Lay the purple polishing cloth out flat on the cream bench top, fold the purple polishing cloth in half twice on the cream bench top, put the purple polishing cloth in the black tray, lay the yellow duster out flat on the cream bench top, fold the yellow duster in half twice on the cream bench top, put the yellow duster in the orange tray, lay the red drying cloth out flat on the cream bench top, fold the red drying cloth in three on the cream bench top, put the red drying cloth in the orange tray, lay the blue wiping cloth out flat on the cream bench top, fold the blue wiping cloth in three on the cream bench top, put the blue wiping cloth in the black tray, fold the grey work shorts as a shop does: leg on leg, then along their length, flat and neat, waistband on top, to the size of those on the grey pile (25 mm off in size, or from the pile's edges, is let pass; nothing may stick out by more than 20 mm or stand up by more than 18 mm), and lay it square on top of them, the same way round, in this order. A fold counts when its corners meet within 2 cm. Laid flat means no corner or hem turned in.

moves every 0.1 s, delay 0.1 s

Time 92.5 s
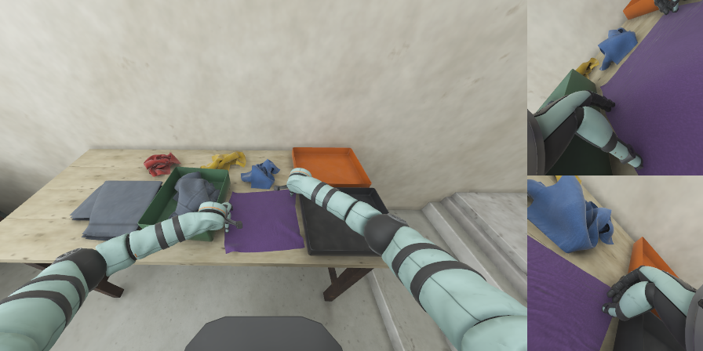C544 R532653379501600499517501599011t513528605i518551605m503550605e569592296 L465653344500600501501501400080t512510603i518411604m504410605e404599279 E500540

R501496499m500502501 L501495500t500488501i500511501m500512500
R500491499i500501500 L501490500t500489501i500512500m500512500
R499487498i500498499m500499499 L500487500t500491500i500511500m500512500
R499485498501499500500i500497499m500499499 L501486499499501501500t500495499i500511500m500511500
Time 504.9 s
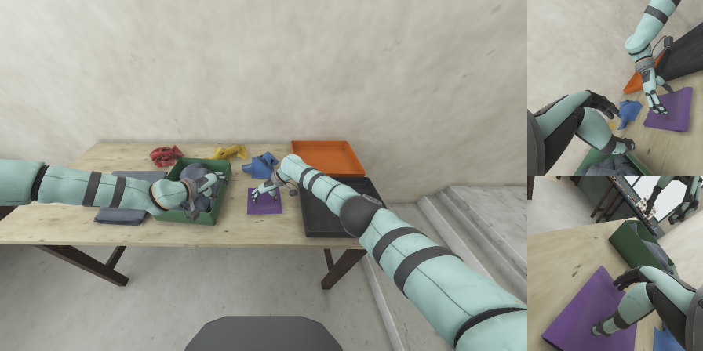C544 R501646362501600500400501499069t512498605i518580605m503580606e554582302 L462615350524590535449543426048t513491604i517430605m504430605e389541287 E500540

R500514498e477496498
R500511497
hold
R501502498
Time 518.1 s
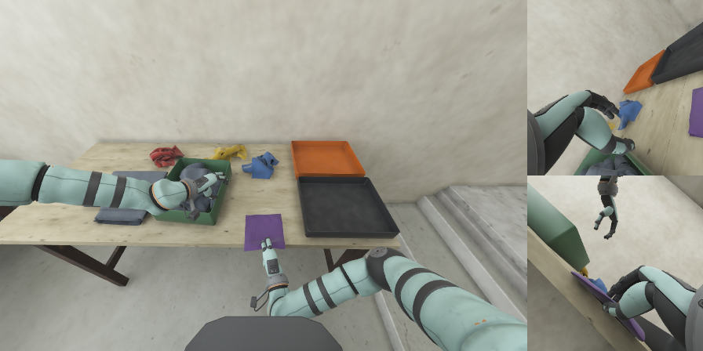C544 R501652317486559579489419558007t513529604i518548605m504549605e571607283 L462615350524590535449543426048t513491604i517430605m504430605e389541288 E500540

Rt500506498i500495498
Rt501507498i499494498m500497499
Rt501508497m500497499
Ri499493498
hold
Rm500497499
Rt501508497
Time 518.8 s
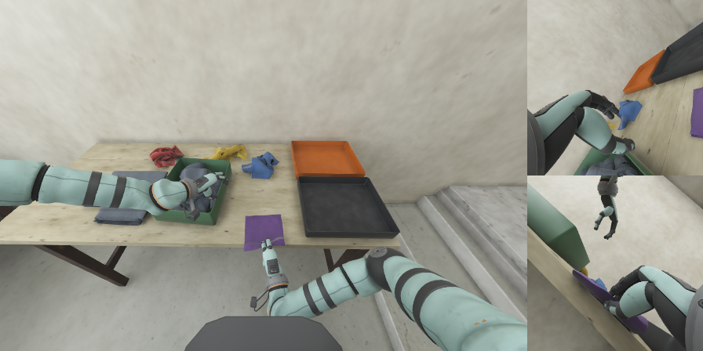C544 R501652317486559579489419558002t513532603i517547605m503546605e571607283 L462615350524590535449543426048t513491604i517430605m504430605e389541288 E500540

hold
Rt501509497
Ri500493497
R501499500
R501495502e501494506
R500490503
R500487505499499500500
R501486506
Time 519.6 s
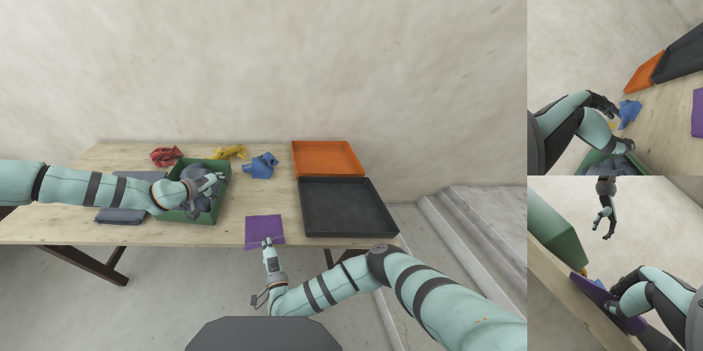C544 R501650318486559579489419558001t513532603i518546605m503547605e572605285 L462615350524590535449543426048t513491604i517430605m504430605e389541288 E500540

R501485505499499500500
R501484505
R501485506499500499500
R500485507e503487510
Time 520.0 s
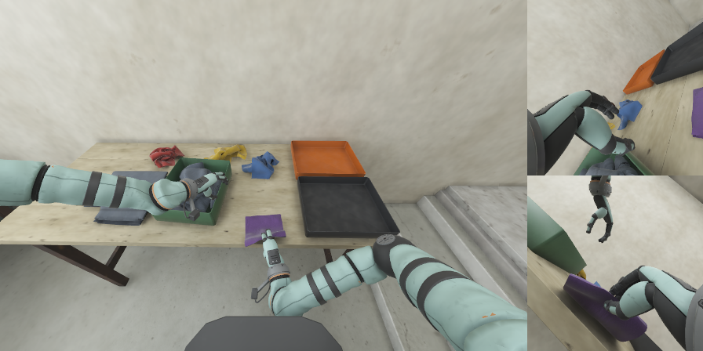C544 R501643321484561578488421560001t513532603i518546605m503547605e575601288 L462615350524590535449543426048t513491604i517430605m504430605e389541288 E500540

R501484508499500500500
R502484510
R502484512
R502484513500501500500
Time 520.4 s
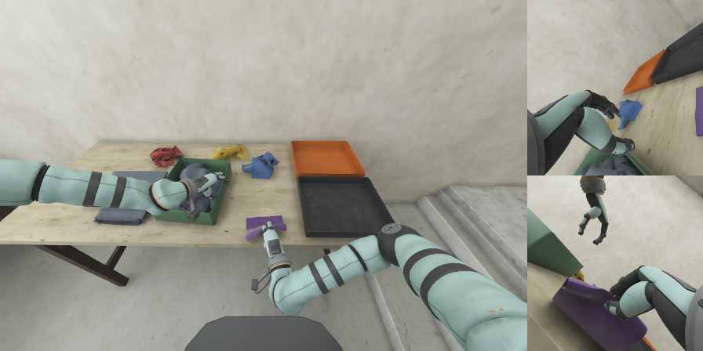C544 R502636325485562577487422561001t513532603i518546605m503547605e577595292 L462615350524590535449543426048t513491604i517430605m504430605e389541288 E500540

R502484512499501500500
R502483513
R501483513499500500500e502482510
R501483513
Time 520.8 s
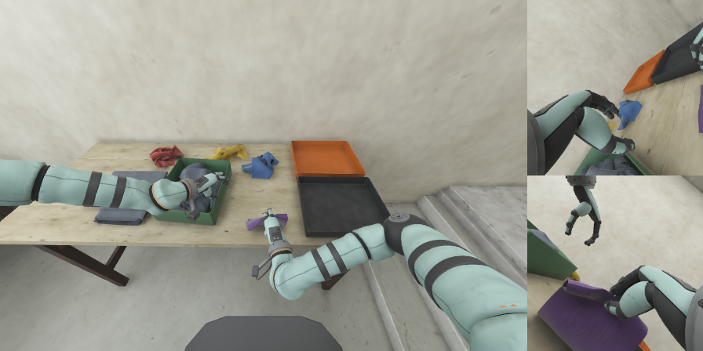C544 R502628331486563576488423562001t513532603i518546605m503547605e579589296 L462615350524590535449543426048t513491604i517430605m504430605e389541288 E500540

R502483514499501500500
R504484514
R508484515499500499500
R511483517
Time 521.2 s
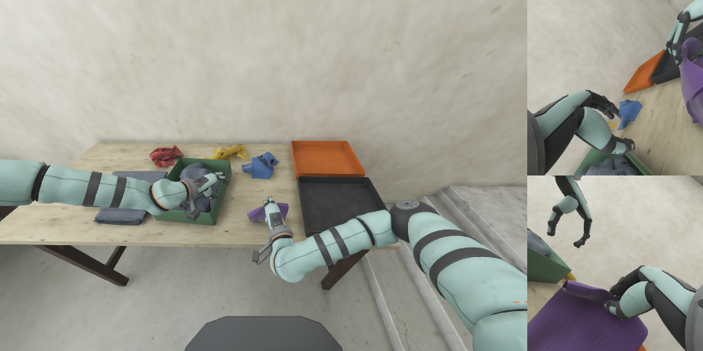C544 R503620337486565575488424564001t513532603i518546605m503547605e580582299 L462615350524590535449543426048t513491604i517430605m504430605e389541288 E500540

R512483517499500500500
R513482517
R513482517499500500500e513477503
R515484516
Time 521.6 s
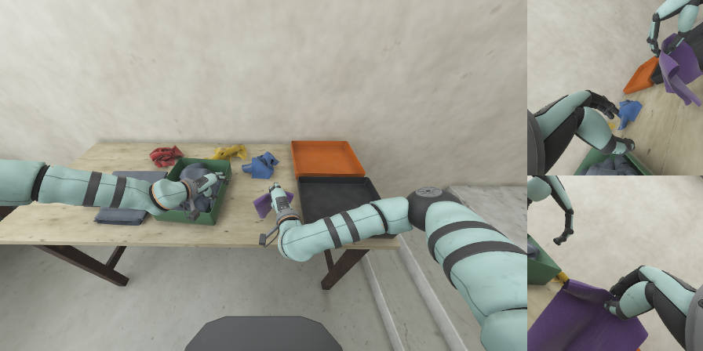C544 R508612345486566574488425565001t513532603i518546605m503547605e586573301 L462615350524590535449543426048t513491604i517430605m504430605e389541288 E500540

R517486516499500500500
R521490515498500500500
R525494513
R526495513499500500500
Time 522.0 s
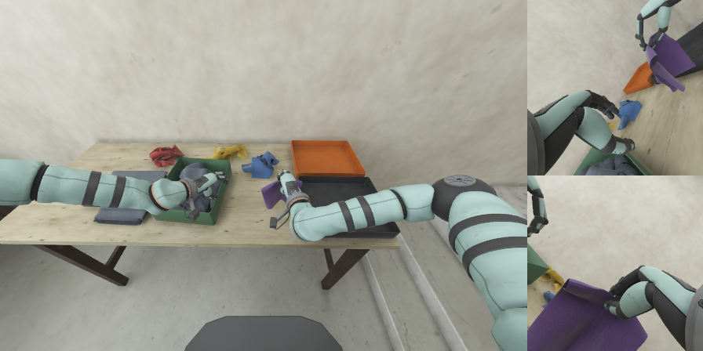C544 R516606353487568572487427567001t513532603i518546605m503547605e593565300 L462615350524590535449543426048t513491604i517430605m504430605e389541287 E500540

R526496513499500499500
R527496514499501499500
R527496514499501500500
R526496514499500500500
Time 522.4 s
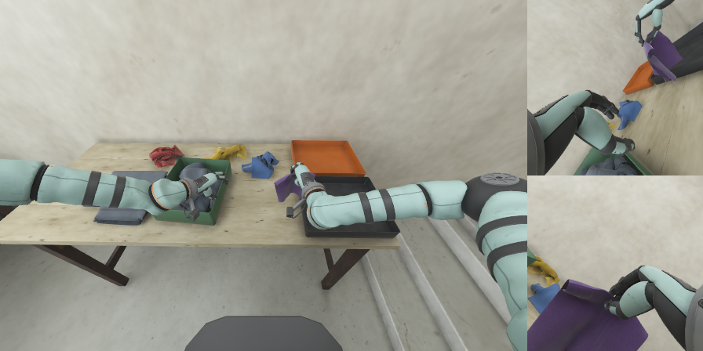C544 R527604359488569571487428568001t513532603i518546605m503547605e601560296 L462614350524590535449543426048t513491604i517430605m504430605e389541287 E500540

R527496514498500500500
R528497513498500500500e513486490
R528499511498501500500
R529501509497502499500
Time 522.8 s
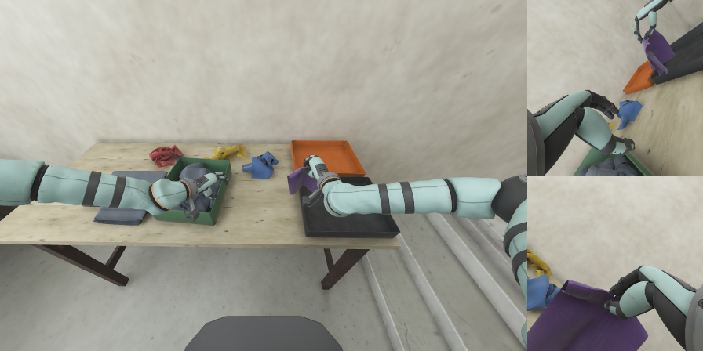C544 R539602366487571569487430570001t513532603i518546605m503547605e608555291 L462615350524590535448543426048t513491604i517430605m504430605e389541287 E500540

R529502508497502499500
R528501509497502500500
R528501509497502500500
R529501508497502499500
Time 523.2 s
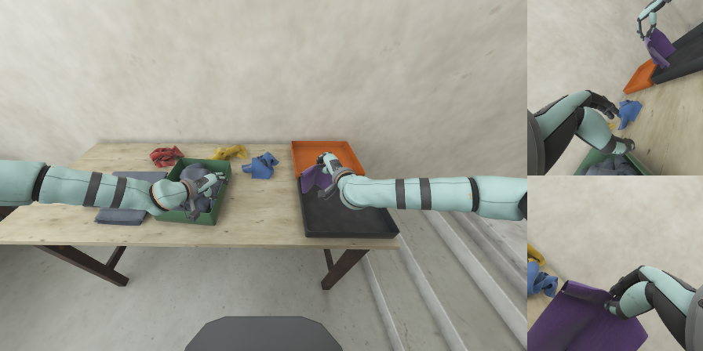C544 R552603370490574566489433573001t513532603i518546605m503547605e613552287 L462615350524590535448543426048t513491604i517430605m504430605e389541288 E500540

R529502508496502499500
R529502508496502500500
R529502508497502500500
R529501508497502499500
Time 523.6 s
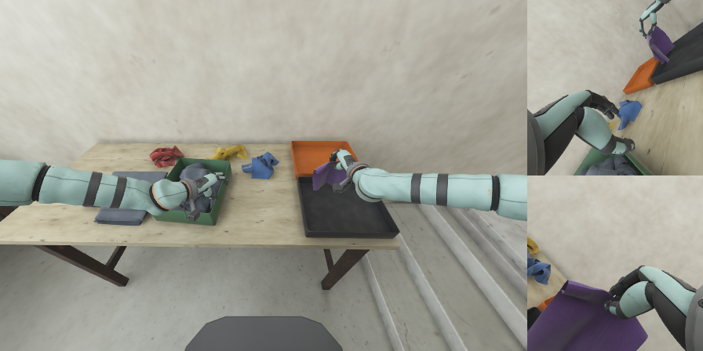C544 R565604374492578562490437577001t513532603i518546605m503547605e616549283 L462615350524590535448543426048t513491604i517430605m504430605e389541288 E500540

R528501509497502499500
R526502508497501499500
R525504506497501500500
R523506505497501500500
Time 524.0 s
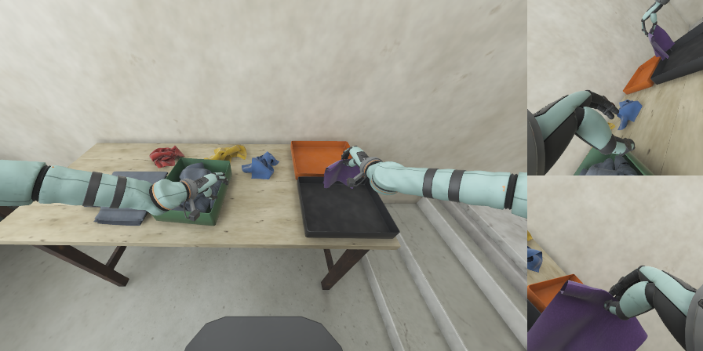C544 R579605379494581558491442581001t513532603i518546605m503547605e619548280 L462615350524590535448543426048t513491604i517430605m504430605e389541288 E500540

R520507504497501500500
R519507503497501499500
R519507503497501499500
R519508503497501500500e499498502
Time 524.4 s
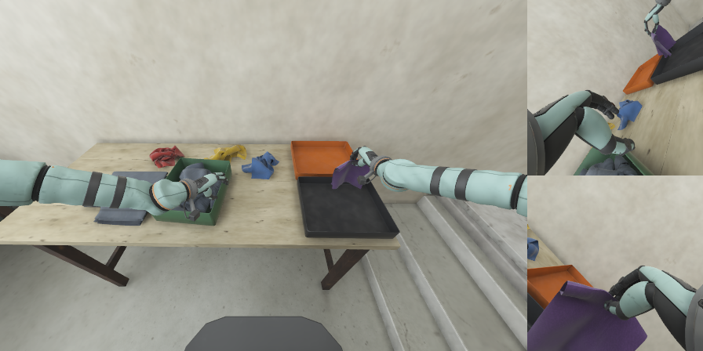C544 R587608381495584554492445583001t513532603i518546605m503547605e619549279 L462615350524590535448543426048t513491604i517430605m504430605e389541288 E500540

R519508503497501500500
R517507503497501499500e497497503
R514504502
R508503500499500500500 L500501499
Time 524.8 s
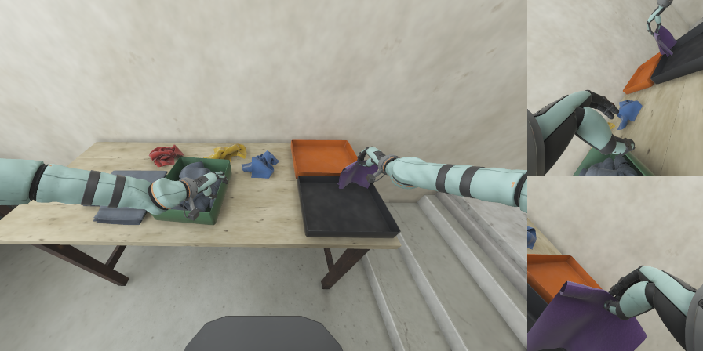C544 R596611382496586550493449586001t513532603i518546605m503547605e618548280 L462615350524590535448543426048t513491604i517430605m504430605e389541287 E500540

hold
hold
hold
hold
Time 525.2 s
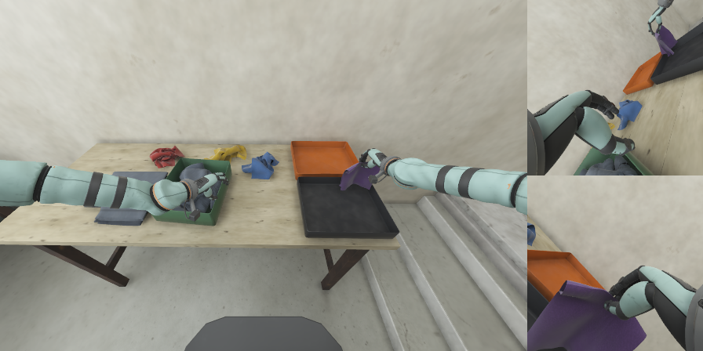C544 R598612383496587549493450587001t513532603i518546605m503547605e618549280 L462615350524590535448543426048t513491604i517430605m504430605e389541288 E500540

hold
R499500499
hold
hold
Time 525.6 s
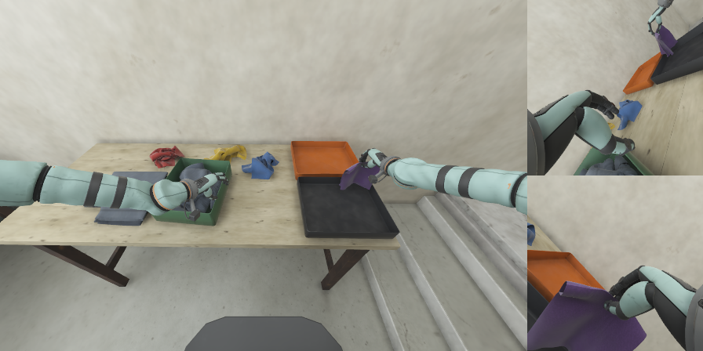C544 R598612383496587550493450587001t513532603i518546605m503547605e618549280 L462615350524590535448543426048t513491604i517430605m504430605e389541288 E500540

hold
hold
hold
hold
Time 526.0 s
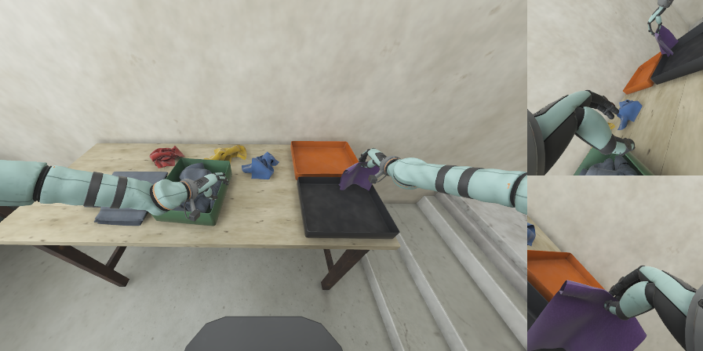C544 R598612383496587550493450587001t513532603i518546605m503547605e618549280 L462615350524590535448543426048t513491604i517430605m504430605e389541288 E500540

hold
hold
hold
hold
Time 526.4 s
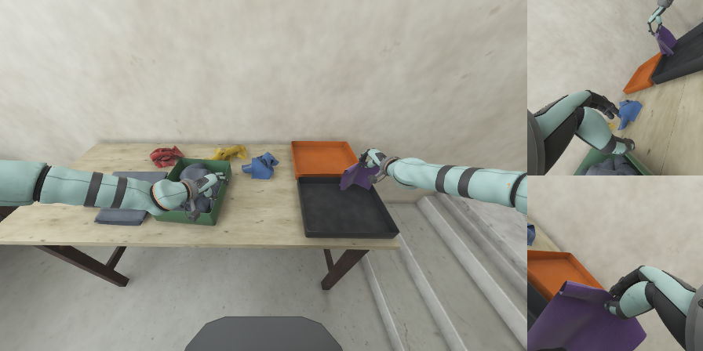C544 R598612383496587550493450587001t513532603i518546605m503547605e618549280 L462615350524590535448543426048t513491604i517430605m504430605e389541288 E500540

Re498495503
R499500500498500500500
R499501500495501500500
R499501500493501499500
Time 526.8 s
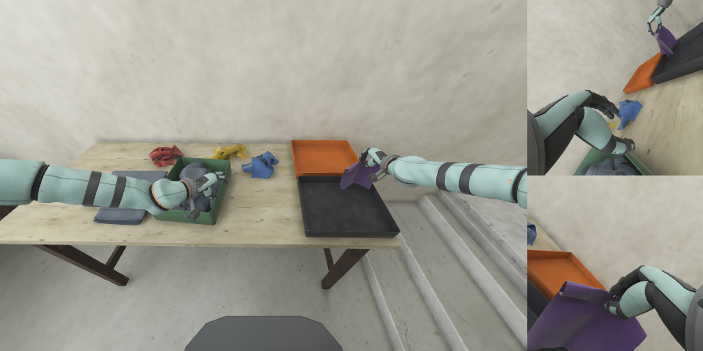C544 R597611383496588548493452588001t513532603i518546605m503547605e617546281 L462614350524590535448543426048t513491604i517430605m504430605e389541287 E500540

R499501500491501499500
R500501501490502500500
R501501501489503499500
R501501501489502499500
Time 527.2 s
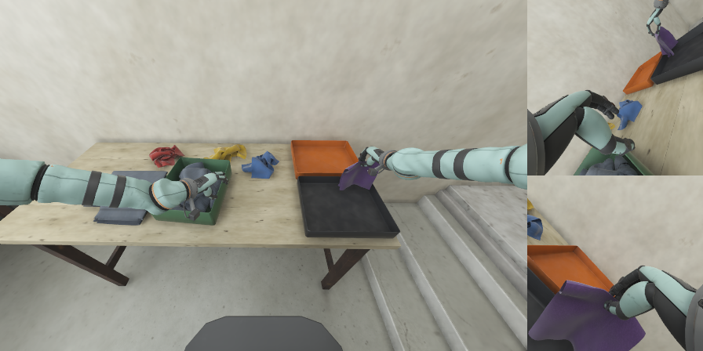C544 R597612383497594535495465593001t513532603i518546605m503547605e611538287 L462615350524590535448543426048t513491604i517430605m504430605e389541288 E500540

R501500501490502499500
R501501500490502499500
R500501500489502499500
R500502501489502499500
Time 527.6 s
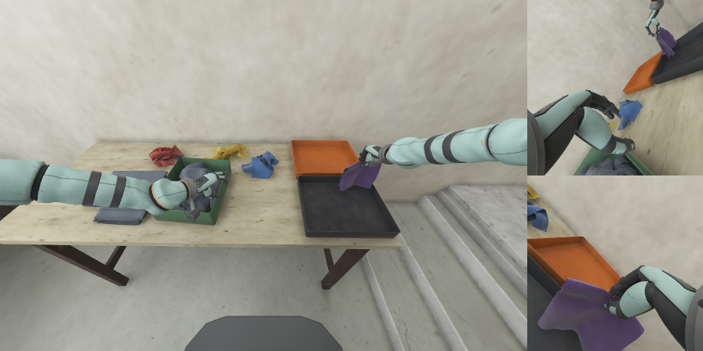C544 R598613383499598520498480598002t513532603i518546605m503546605e601530293 L462615350524590535449543426048t513491604i517430605m504430605e389541287 E500540

R500502501490502499500
R500502501490502500500e492504506
R499502501490503500500e496509505 Le500498500
R500502500490503500500
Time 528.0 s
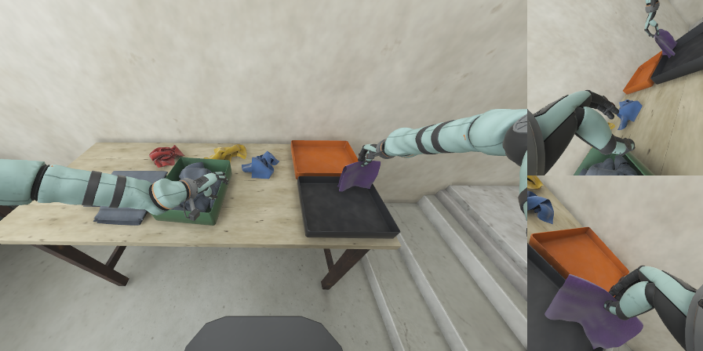C544 R598613383500600504500496600001t513532603i518546605m503546605e595530297 L462615350524590535449543426048t513491604i517430605m504430605e389541287 E500540

R500502501490502500500
R500502501492501500500e497513504
R500501500495501499500
R500501499497501499500
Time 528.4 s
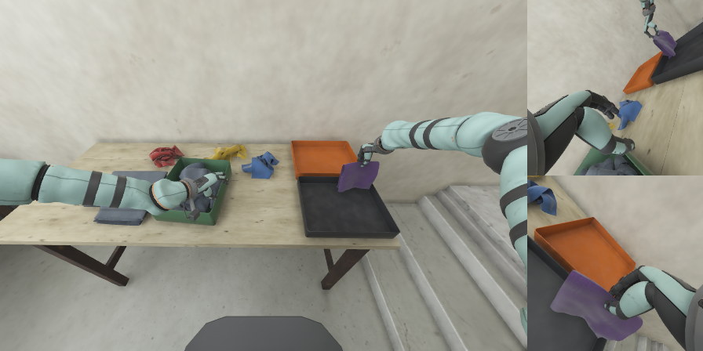C544 R598615384500600491503509599001t513532603i518546605m503546605e594536299 L462615350524590535449543426048t513491604i517430605m504430605e389541288 E500540

R499501499499500500500
R500500499
hold
hold
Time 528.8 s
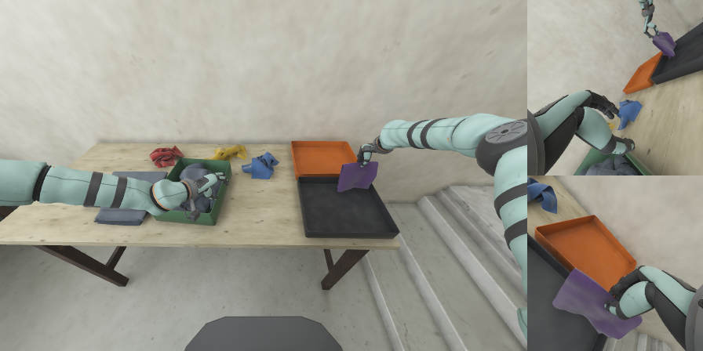C544 R598615384500599489504511599001t513532603i518546605m503546605e593537300 L462615350524590535448543426048t513491604i517430605m504430605e389541288 E500540

hold
hold
hold
hold
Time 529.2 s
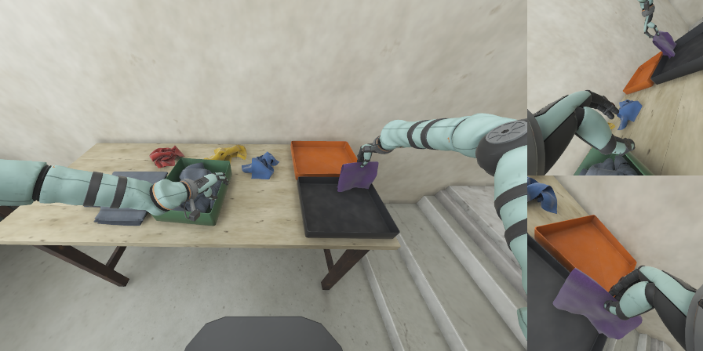C544 R598615384500599489504511599001t513532603i518546605m503546605e593537300 L462615350524590535448543426048t513491604i517430605m504430605e389541288 E500540

hold
hold
R499501501501500500500
R499502503502500500500e503507500
R500503505503500500500
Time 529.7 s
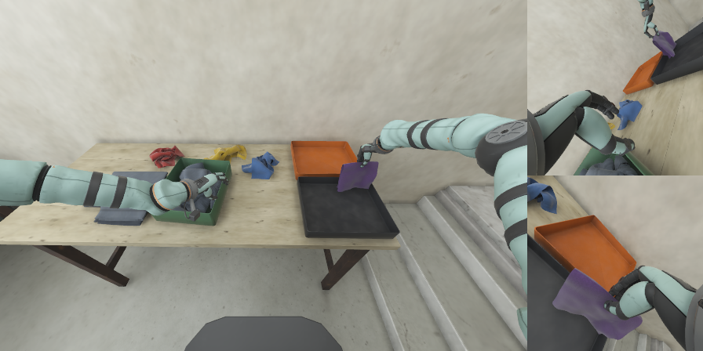C544 R598615384500599489504511599001t513532603i518546605m503546605e593537300 L462615350524590535448543426048t513491604i517430605m504430605e389541288 E500540

R500504507504499500500
R500505507504499500500
R500505506504499500500
R500506502505499500500
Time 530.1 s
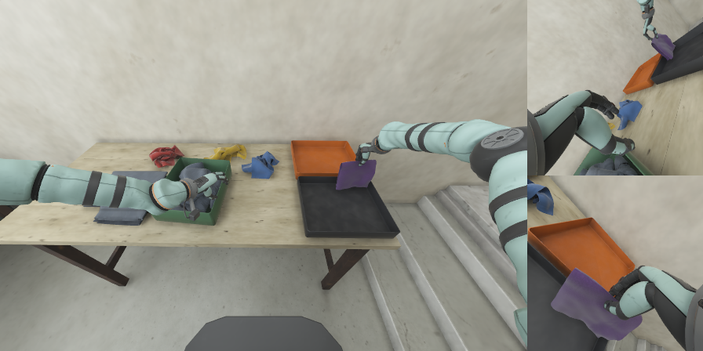C544 R598616388500600494503506600001t513532603i518546605m503546605e594541300 L462615350524590535448543426048t513491604i517430605m504430605e389541288 E500540

R499507498505499500500e508504496
R500509496504499500500
R500509496504499500500
R500510495504499500500
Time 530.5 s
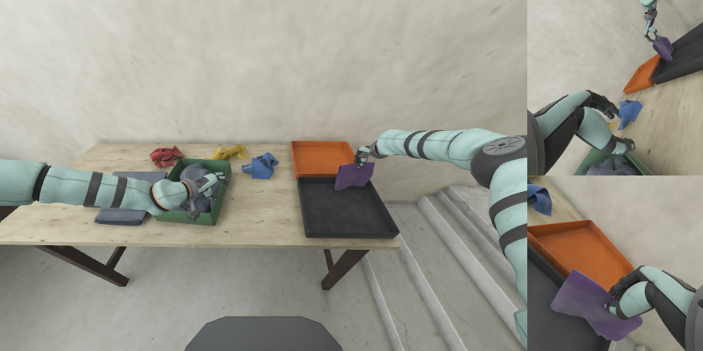C544 R598620388500600501501499600001t513532603i518546605m503546605e596544299 L462615350524590535448543426048t513491604i517430605m504430605e389541288 E500540

R500510493503500500500
R500511491503500500500
R499510490503499500500
R499510490503499500500
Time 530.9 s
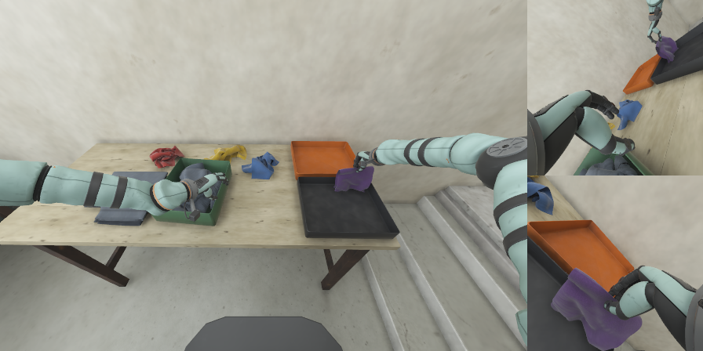C544 R598624386500600506501494600001t513532603i518546605m503546605e597543298 L462615350524590535448543426048t513491604i517430605m504430605e389541288 E500540

R499511490503500500500
R500511490502500500500
R500510490502499500500
R499510489503499501500
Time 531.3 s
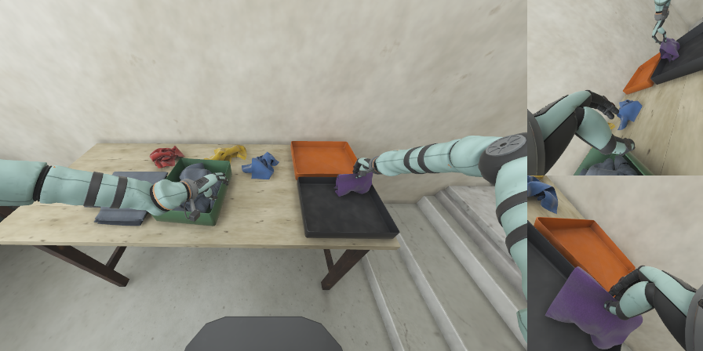C544 R598629382500599510500490599001t513532603i518546605m503546605e597541299 L462615350524590535449543426048t513491604i517430605m504430605e389541288 E500540

R500510489503500500500e502500499
R500510489503500500500
R501510489503500500500
R500510489503500500500
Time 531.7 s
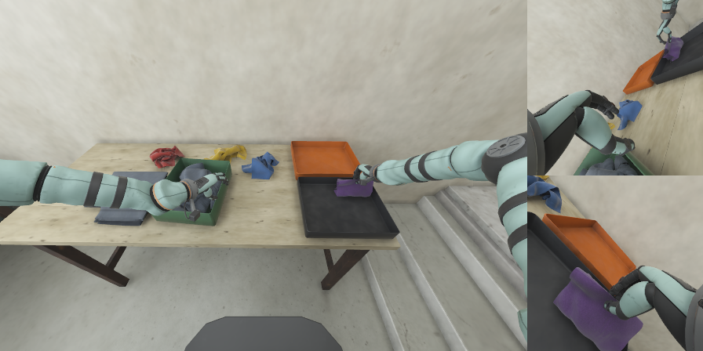C544 R598633378500599515499485599001t513532603i518546605m503546605e598541298 L462615350524590535448543426048t513491604i517430605m504430605e389541288 E500540

R499509489502500500500
R499509489502500500500
R499509489503500500500e505504498
R499509489503500500500
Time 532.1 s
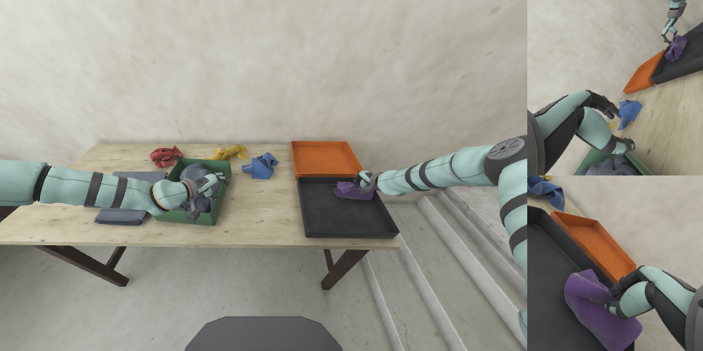C544 R598637374500598519499481598001t513532603i518546605m503546605e598542298 L462615350524590535449543426048t513491604i517430605m504430605e389541288 E500540

R500509489503500500500
R501509490503500500500e509506494
R500509490503500500500
R500508490503500500500
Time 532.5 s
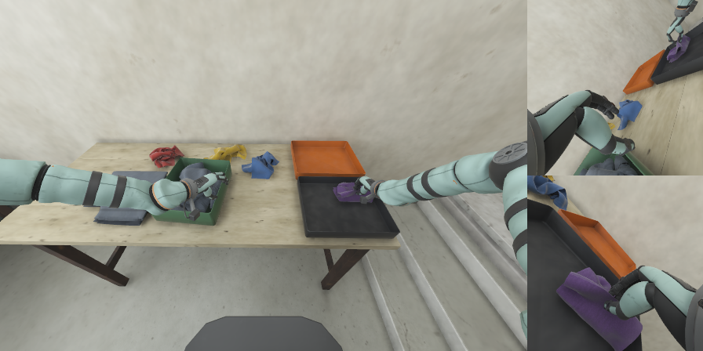C544 R598641369500597523499477597001t513532603i518546605m503546605e601543296 L462615350524590535449543426048t513491604i517430605m504430605e389541288 E500540

R500508490503500500500e509508494
R500508490504500501500
R500507489504499501500
R500507489504499500500e509508493
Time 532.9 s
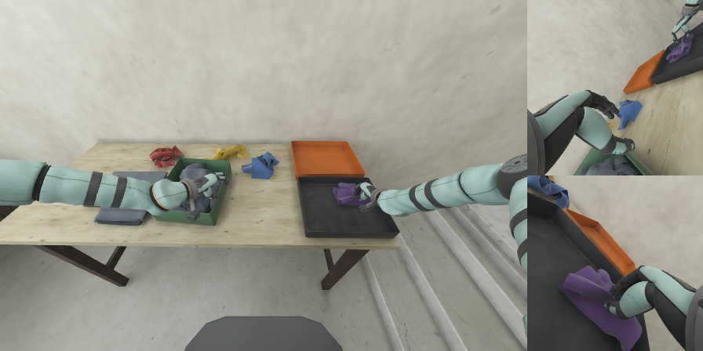C544 R598645365500596529499471596001t513532603i518546605m503546605e606548293 L462615350524590535448543426048t513491604i517430605m504430605e389541288 E500540

R500507491504500500500
R500506492e507507494
R500505494502500500500
hold
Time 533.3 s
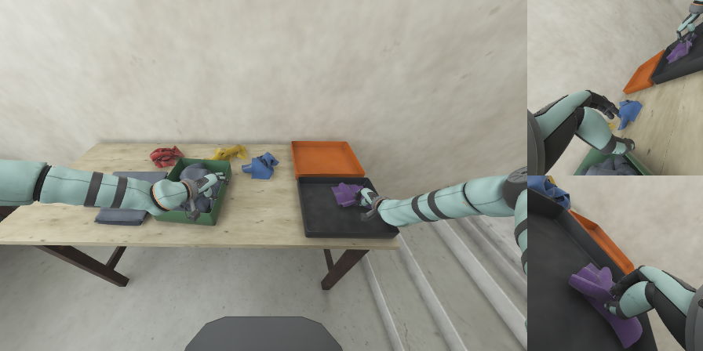C544 R598647362500594533499467594001t513532603i518546605m503546605e608550291 L462615350524590535448543426048t513491604i517430605m504430605e389541288 E500540

hold
hold
hold
R500497501499499500500e504498497
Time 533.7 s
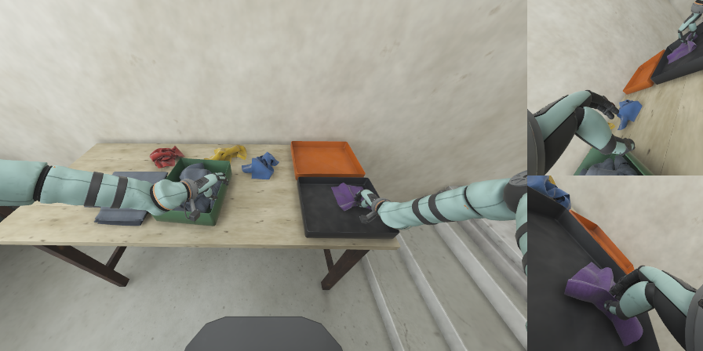C544 R598647362500594534499466594001t513532603i518546605m503546605e609551291 L462615350524590535448543426048t513491604i517430605m504430605e389541288 E500540

R500493503498498500500
R500488506496497500500e506492495
R499484508495496499500
R500482508495496499500
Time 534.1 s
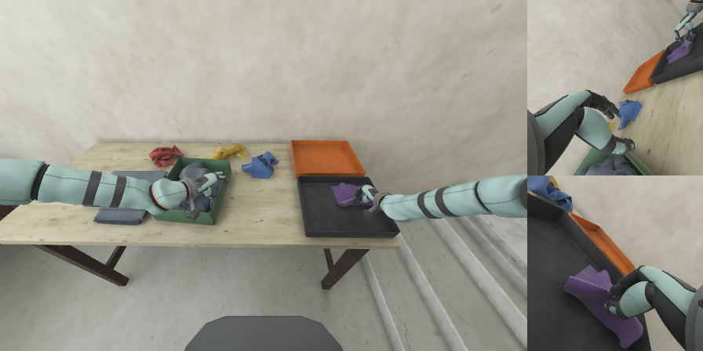C544 R598642364499596529494471596001t513532603i518546605m503546605e611547289 L462614350524590535448543426048t513491604i517430605m504430605e389540288 E500540

R500482508495496500500
R500483507495497500500
R500482507494498500500
R500481507493498499500
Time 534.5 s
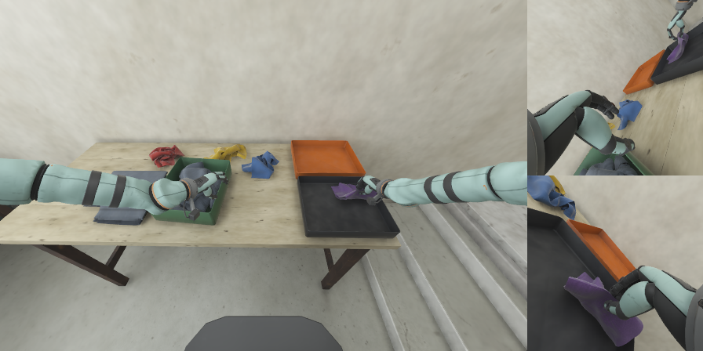C544 R598635367498598522490478597001t513532603i518546605m503546605e610542289 L462614350524590535448543426048t513491604i517430605m504430605e389540288 E500540

R500481507493498499500
R500482506494498499500
R500482507494498499500
R500482505493498499500
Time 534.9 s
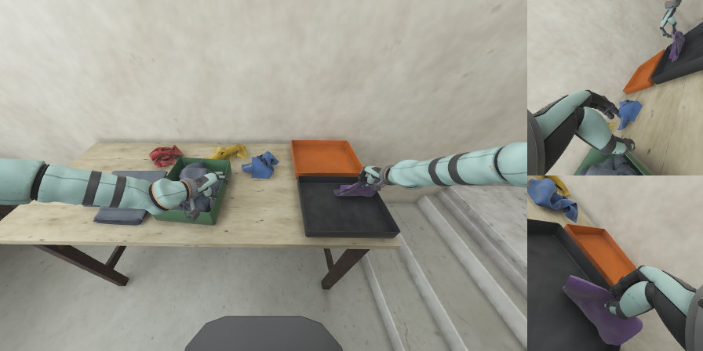C544 R598625370499599511487489599001t513532603i518546605m503546605e607534290 L462614350524590535448543426048t513491604i517430605m504430605e389540288 E500540

R500483503493498499500
R500483499492499499500e497489499
R500481496492500499500
R500482495493501499500e499487496
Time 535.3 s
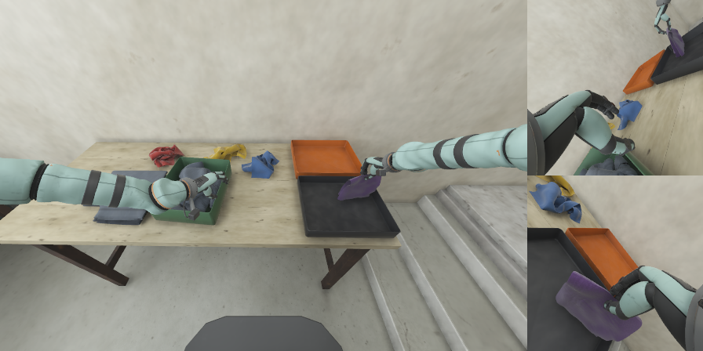C545 R598618370500600500485500599001t513532603i518546605m503546605e605530290 L462614350524590535449543426048t513491604i517430605m504430605e389540287 E500540

R499484493493501499500
R500489488496502499500e501487495
R500496483499504499500e502485492
R500498480500505500500e501485492
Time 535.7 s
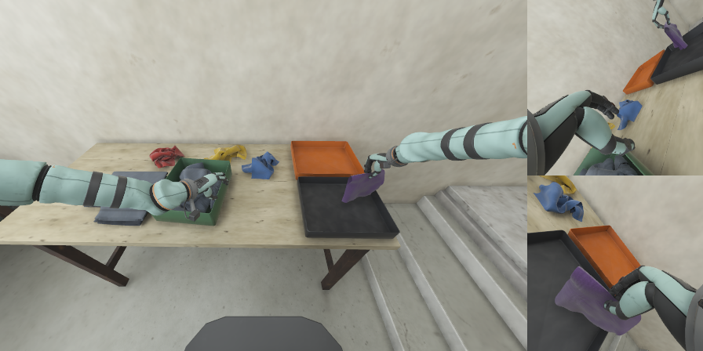C544 R598613366501600493488507599001t513532603i518546605m503546605e605526289 L462615350524590535448543426048t513491604i517430605m504430605e389541288 E500540

R500501480500505500500
R499502480501505500500
R499502480502505500500
R499503483502504500500
